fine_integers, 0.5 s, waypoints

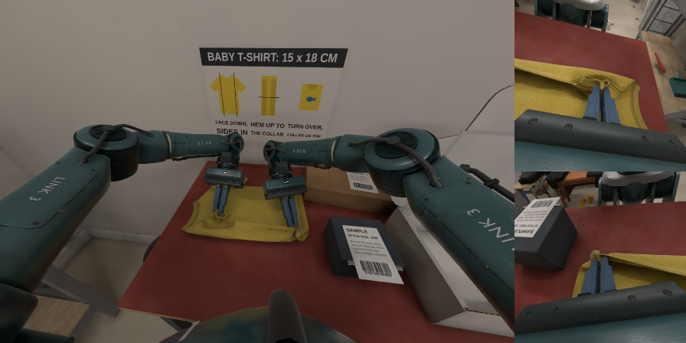R 398 -49 35, -77 -27 -57, -33 94 0, 4. L 416 157 36, -81 5 -59, 6 100 0, 5. Base. Head 7 38. Camera 115 10 421, 78 9 -61, 12 -99 0
39842,-4902,3499,3677,-21543,1926,426,41576,15732,3557,-653,-22006,-322,495,0,0,0,1199,6593

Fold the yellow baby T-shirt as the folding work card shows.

40473,-4900,3133,3682,-21553,1934,1226,42370,15800,3246,-668,-22012,-338,1195,5,1,0,1197,6597
